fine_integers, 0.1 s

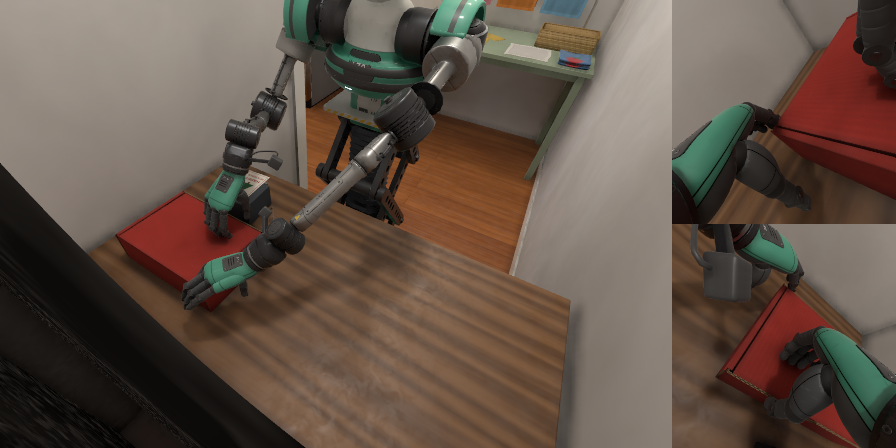R 530 -88 102, -9 -1 -100, 100 2 -9, 56, tips 15 11 124, 21 81 125, 4 83 125, -12 83 122, -28 86 109. L 686 -5 60, 24 -20 -95, -72 61 -32, 96, tips 15 12 123, 21 -98 126, 4 -106 126, -13 -107 122, -28 -104 102. Base. Camera 912 417 694, -62 -36 -70, -53 85 4
53020,-8801,10157,-21554,-22007,1010,5573,1532,1117,12400,2077,8113,12508,402,8267,12503,-1226,8322,12163,-2784,8571,10906,68603,-549,5992,-12528,26975,-4361,9600,1496,1232,12284,2059,-9840,12613,400,-10620,12552,-1257,-10702,12151,-2777,-10412,10176,0,0,0

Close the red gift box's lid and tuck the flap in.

53069,-8821,10091,-21563,-21994,999,6219,1543,936,12418,2079,8662,12507,392,8599,12505,-1222,8518,12155,-2768,8712,10894,68537,-568,5830,-12489,27003,-4305,9600,1524,1189,12325,2158,-9541,12613,403,-10635,12550,-1253,-10701,12153,-2770,-10373,10209,5,-12,4
